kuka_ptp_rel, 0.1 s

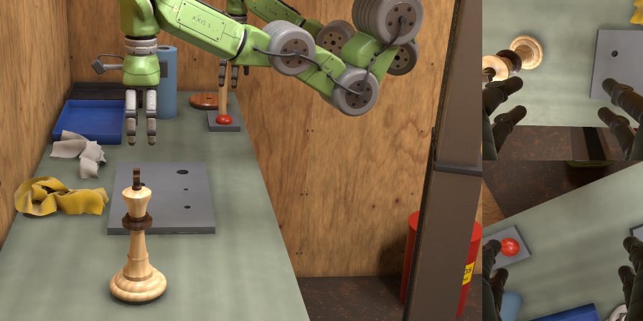R joints 4 -12 96 34 106 164 12, 504 -226 217, 0 0 -100, 0 100 0, 126, tips 18 -74 147, 18 74 147, -18 74 147, -18 -74 147. L joints 33 26 84 7 68 -158 146, 509 474 290, -1 0 -100, 34 -94 -1, 85, tips 19 50 147, 18 -51 147, -18 -50 147, -18 50 147. Torso joints 757. Base. Camera 47 1624 735, 21 -90 -38, -97 -24 4

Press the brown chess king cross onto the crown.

R: PTP_REL {A1 -0.01, A2 -0.02, A3 -0.06, A4 0.08, A5 0.02, A6 -0.03, A7 0.03}
L: PTP_REL {A1 -1.05, A2 -0.55, A3 0.54, A4 -0.09, A5 -0.25, A6 0.30, A7 0.79}
L: GRIP(85.2)
